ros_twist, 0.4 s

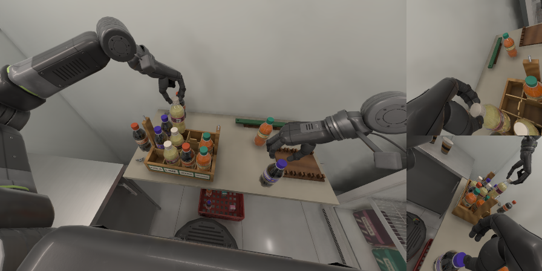R 314 -202 1127, 1 1 -100, 23 97 2, 34, tips 15 22 124, 23 71 125, 6 71 125, -10 40 66, -21 39 60. L 468 165 1194, 0 0 -100, -73 68 -1, 20, tips 15 -30 124, 24 -65 125, 6 -64 125, -10 -43 56, -22 -42 51. Head 7 50. Camera 67 9 1484, 64 8 -77, 12 -99 0

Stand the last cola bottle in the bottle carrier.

right_twist: {linear: {x: -0.003, y: -0.036, z: -0.004}, angular: {x: 0.00, y: 0.00, z: 0.00}}
right_gripper: {position: 0.034}
right_thumb: {thumb_x: 0.000, thumb_y: 0.000, thumb_z: 0.000}
right_index: {index_x: 0.000, index_y: 0.000, index_z: 0.000}
right_middle: {middle_x: 0.000, middle_y: 0.000, middle_z: 0.000}
right_ring: {ring_x: 0.000, ring_y: 0.000, ring_z: 0.000}
right_little: {little_x: 0.000, little_y: 0.000, little_z: 0.000}
left_twist: {linear: {x: 0.000, y: 0.002, z: 0.000}, angular: {x: 0.00, y: -0.01, z: 0.00}}
left_gripper: {position: 0.005}
left_thumb: {thumb_x: 0.000, thumb_y: 0.000, thumb_z: 0.000}
left_index: {index_x: 0.000, index_y: 0.000, index_z: 0.000}
left_middle: {middle_x: 0.000, middle_y: 0.000, middle_z: 0.000}
left_ring: {ring_x: 0.000, ring_y: 0.000, ring_z: 0.000}
left_little: {little_x: 0.000, little_y: 0.000, little_z: 0.000}
head: {pan: 0.00, tilt: 0.00}
